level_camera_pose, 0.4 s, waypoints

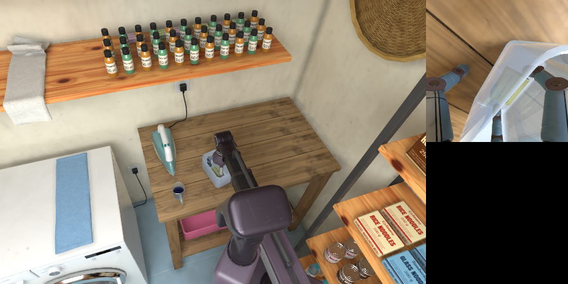R 89 1226 829, 0 100 0, -86 0 -51, 103, tips 0 -62 147, 51 29 147, -50 29 147. Camera 1250, 3 77 64, 100 -4 0
R522807457500600500414500449103t500500500i500500500m500500500

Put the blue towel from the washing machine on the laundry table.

R522783457500600500414500449103i500499500
